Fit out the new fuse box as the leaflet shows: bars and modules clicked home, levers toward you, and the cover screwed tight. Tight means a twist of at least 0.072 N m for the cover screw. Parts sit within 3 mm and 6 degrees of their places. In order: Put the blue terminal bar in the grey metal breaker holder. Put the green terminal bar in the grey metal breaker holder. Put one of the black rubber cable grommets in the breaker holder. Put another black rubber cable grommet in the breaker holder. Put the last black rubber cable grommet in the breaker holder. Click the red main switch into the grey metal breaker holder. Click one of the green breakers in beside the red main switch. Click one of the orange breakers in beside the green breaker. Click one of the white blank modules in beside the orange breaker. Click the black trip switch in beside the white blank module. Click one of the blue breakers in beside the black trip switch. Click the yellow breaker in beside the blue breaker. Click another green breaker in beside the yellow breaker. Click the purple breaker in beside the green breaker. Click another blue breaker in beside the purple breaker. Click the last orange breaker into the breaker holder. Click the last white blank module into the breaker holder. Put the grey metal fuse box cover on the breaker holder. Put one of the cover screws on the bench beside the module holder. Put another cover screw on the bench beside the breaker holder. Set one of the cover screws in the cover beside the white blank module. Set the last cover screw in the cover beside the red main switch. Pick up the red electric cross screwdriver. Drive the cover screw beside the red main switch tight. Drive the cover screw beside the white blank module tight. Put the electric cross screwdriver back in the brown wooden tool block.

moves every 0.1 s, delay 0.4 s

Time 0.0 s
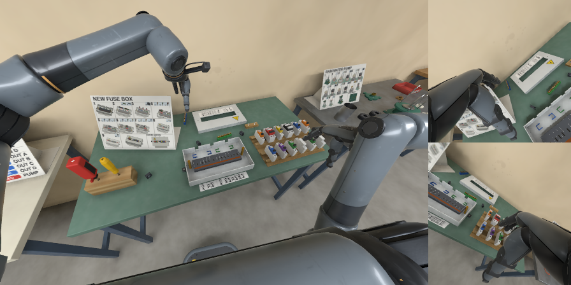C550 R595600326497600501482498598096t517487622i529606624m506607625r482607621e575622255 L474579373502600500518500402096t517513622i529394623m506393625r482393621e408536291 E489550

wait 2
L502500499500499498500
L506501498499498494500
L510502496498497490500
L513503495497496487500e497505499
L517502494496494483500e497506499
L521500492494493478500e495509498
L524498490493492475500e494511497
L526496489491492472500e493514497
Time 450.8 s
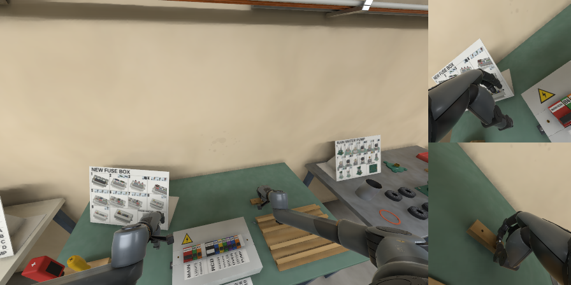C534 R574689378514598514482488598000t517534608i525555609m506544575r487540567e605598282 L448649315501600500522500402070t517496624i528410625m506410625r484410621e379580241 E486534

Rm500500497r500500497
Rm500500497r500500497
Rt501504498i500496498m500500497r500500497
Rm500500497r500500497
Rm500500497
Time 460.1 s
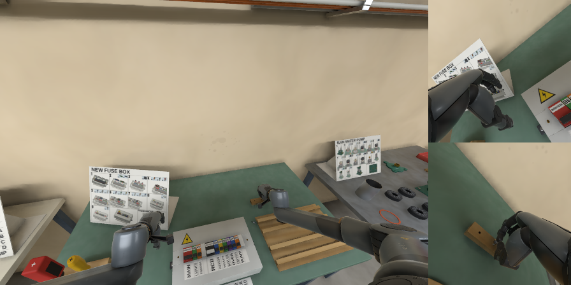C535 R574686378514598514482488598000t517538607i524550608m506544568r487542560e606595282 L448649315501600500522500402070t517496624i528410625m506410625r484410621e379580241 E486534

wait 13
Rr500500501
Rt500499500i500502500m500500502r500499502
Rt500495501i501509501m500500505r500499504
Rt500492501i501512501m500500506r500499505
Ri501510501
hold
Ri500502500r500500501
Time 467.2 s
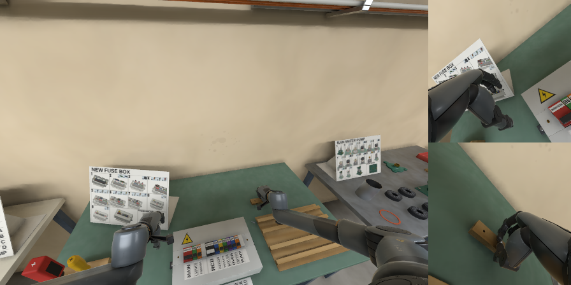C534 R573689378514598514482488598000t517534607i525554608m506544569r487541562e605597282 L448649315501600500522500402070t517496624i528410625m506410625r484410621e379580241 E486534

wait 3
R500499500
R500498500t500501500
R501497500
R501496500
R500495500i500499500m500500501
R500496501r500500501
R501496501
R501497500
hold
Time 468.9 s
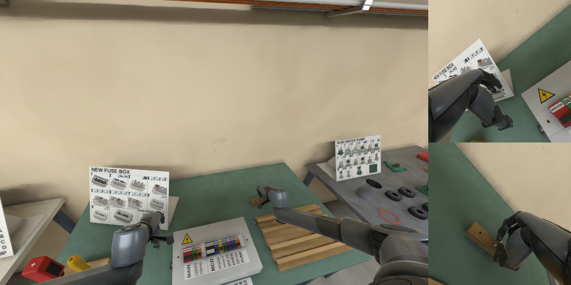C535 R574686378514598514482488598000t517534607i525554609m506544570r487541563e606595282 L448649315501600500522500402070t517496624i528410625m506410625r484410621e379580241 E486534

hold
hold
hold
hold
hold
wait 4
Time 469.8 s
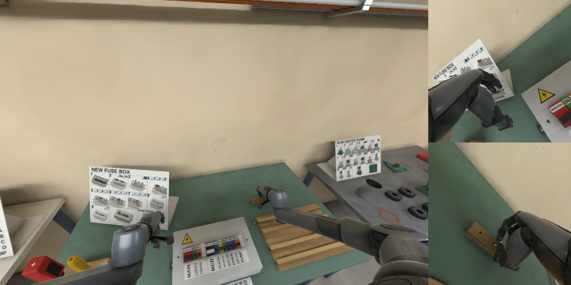C535 R574686378514598514482488598000t517534607i525554609m506544570r487541563e606595282 L448649315501600500522500402070t517496624i528410625m506410625r484410621e379580241 E486534

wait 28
R500499500
R500497500
R500495500
R500493500
R499491499
R498490498
R495489496
R494487494
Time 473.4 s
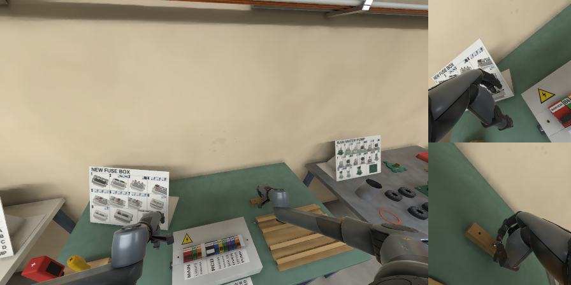C535 R574685378514598514482488598000t517534607i525554609m506544570r487541563e607594282 L448649315501600500522500402070t517496624i528410625m506410625r484410621e379580241 E486534

R493485494
R492485494
R490486492
R488487489e505490499
R486489487e505492499
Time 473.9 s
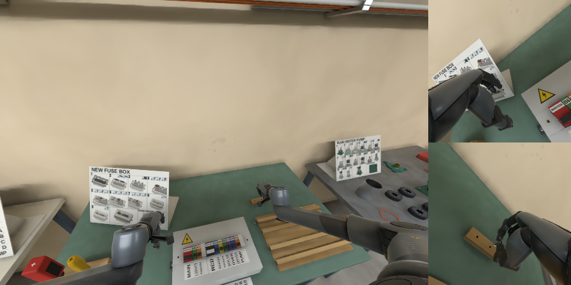C535 R571679376514598514482488598000t517534607i525554609m506544570r487541563e610590281 L448649315501600500522500402070t517496624i528410625m506410625r484410621e379580241 E486534

R483490484e504495498
R482492483
R482491483
R483491483
R483491482
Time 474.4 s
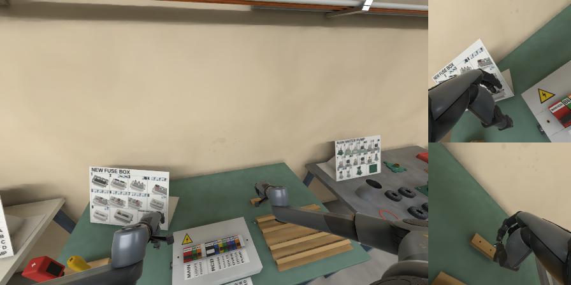C535 R565672371514598514482488598000t517534607i525554609m506544570r487541563e613586280 L448649315501600500522500402070t517496624i528410625m506410625r484410621e379580241 E486534

R485494480
R487497478
R489499477
R490500476
R491500475e503500494
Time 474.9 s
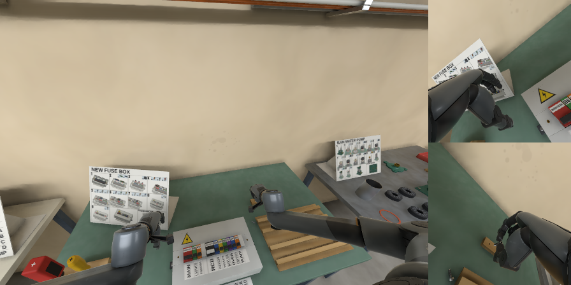C535 R556667361514598514482488598000t517534607i525554609m506544570r487541563e614585278 L448649315501600500522500402070t517496624i528410625m506410625r484410621e379580241 E486534

R490500475e502500495
R490499476e501501494
R491499476e501502493
R491500476i500498499e501503493
R491500476t500501500e501504493
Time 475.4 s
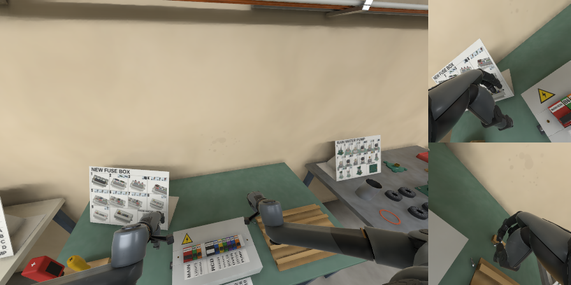C535 R550666348514598514482488598000t517534607i525554609m506544570r487541563e616585274 L448649315501600500522500402070t517496624i528410625m506410625r484410621e379580241 E486534

R490499476t500505501i500497501m500500505r500499504e500505493
R490499476i500498501e500505493
R491500477t500504501e500505494
R493501480t500500499i500499499m500500501e499506494
R494502483t501501499i500498499m500500499r500500499e499505495
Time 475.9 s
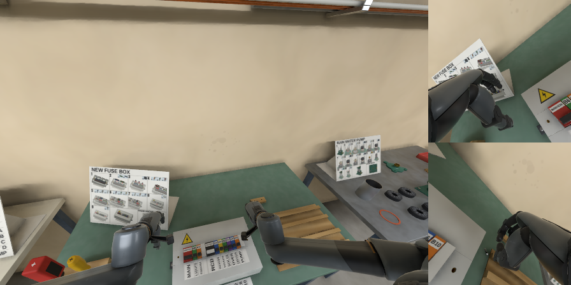C535 R545666335514598514482488598000t517536607i524552608m506544570r487541563e617587270 L448649315501600500522500402070t517496624i528410625m506410625r484410621e379580241 E486534

R495502486m500500497r500500498
R495502488t500502499i500498499r500500497
R496502488t500502499m500500498
R497503489m500500499
R497504492m500500499
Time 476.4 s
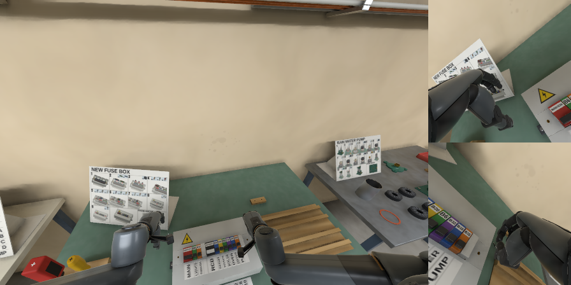C534 R541666325514598514482488598000t517538608i524550609m506544574r487540566e617590267 L448649315501600501522500402070t517496624i528410625m506410625r484410621e379580241 E486534

R498506496
R499506499
R500505500
R501503500
R501502500
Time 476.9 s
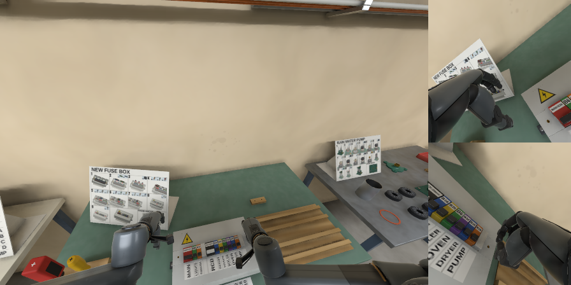C534 R539668319514598514482488598000t517539607i524550609m506544571r487540563e616592265 L448649315501600500522500402070t517496624i528410625m506410625r484410621e379580241 E486534

hold
hold
hold
R502496502t500501499i500500499
R504493506t500498500i500504500m500500501r500500501
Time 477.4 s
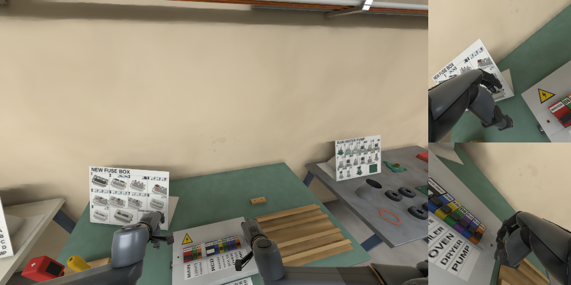C535 R539670319514598514482488598000t517539607i524550609m506544571r487540563e616593265 L448649315501600500522500402070t517496624i528410625m506410625r484410621e379580241 E486534

R508490510t500494500i501509500m500500503r500500503
R511488515500501500500t500493501i501510501m500500504
R515491524500503500500t500495500
R518495533500505500500i500503500m500500501r500500501
R520498538500506499500e499491513
